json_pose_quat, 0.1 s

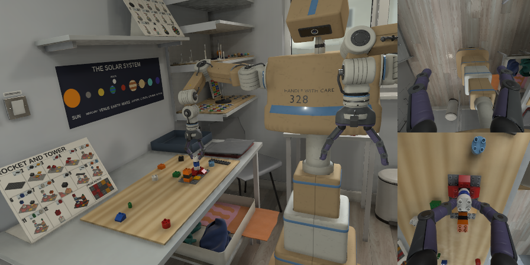R 93 -564 102, 0 0 -100, -1 100 0, 26, tips 0 -21 146, 0 22 146. L 391 120 280, 0 0 -100, 0 -100 0, 126, tips 0 75 146, 0 -74 147. Base. Camera 1194 103 591, -83 -48 -27, -47 88 -10
{"right": {"position": [0.093, -0.564, 0.102], "rotation": [0.002, -0.007, 1.000, 0.001], "gripper": 0.026, "thumb": [0.000, -0.021, 0.146], "index": [0.000, 0.022, 0.146]}, "left": {"position": [0.391, 0.120, 0.280], "rotation": [0.001, -1.000, 0.000, 0.001], "gripper": 0.126, "thumb": [0.000, 0.075, 0.146], "index": [0.000, -0.074, 0.147]}, "base": [0.000, 0.000, 0.000]}

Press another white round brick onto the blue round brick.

{"right": {"position": [0.094, -0.564, 0.102], "rotation": [-0.003, -0.007, 1.000, 0.002], "gripper": 0.011, "thumb": [0.000, -0.005, 0.140], "index": [0.000, -0.002, 0.137]}, "left": {"rotation": [0.001, -1.000, 0.000, 0.002]}}
